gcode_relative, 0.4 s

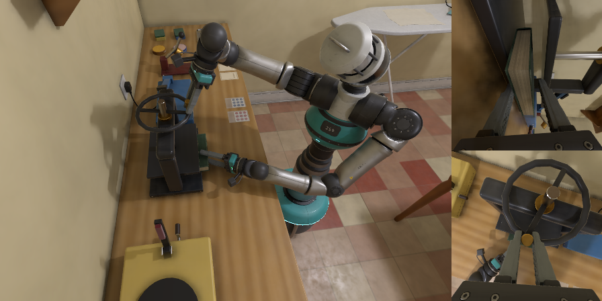R 407 -381 1110, 34 -21 -92, -53 -85 0, 18. L 388 -352 850, 25 -96 -13, 10 -11 99, 42. Camera 795 58 1635, -49 -36 -79, -61 79 1

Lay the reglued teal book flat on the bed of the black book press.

T1 G91 G1 X0.0 Y0.0 Z0.0 A0.0 B0.0 C0.0 S14.5
T2 G91 G1 X-0.6 Y2.7 Z-8.2 A0.0 B0.0 C0.0 S48.5
